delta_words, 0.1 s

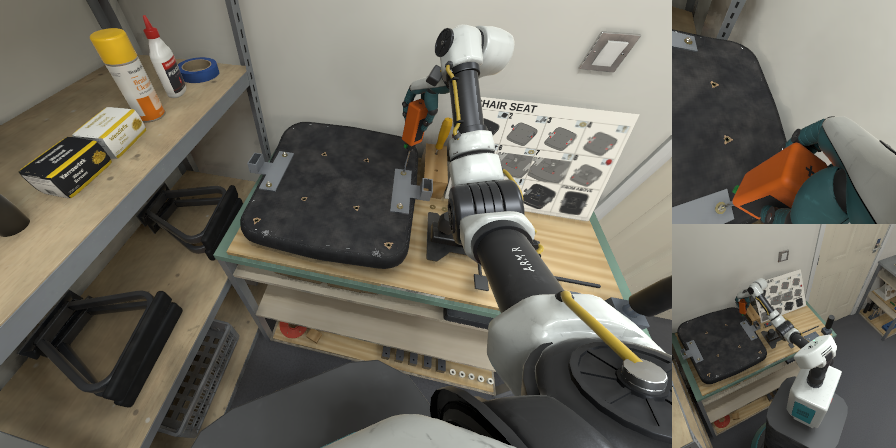R 209 403 664, -1 100 3, -54 -3 84, 36, tips 15 20 124, 23 71 126, 6 71 125, -10 43 56, -22 42 51. Base. Head -20 50. Camera 677, 0 78 63, 100 0 0

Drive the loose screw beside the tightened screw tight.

R up 1 near 1 close 15t503535488i498482495m500483494r500499501l500500500 B500500500
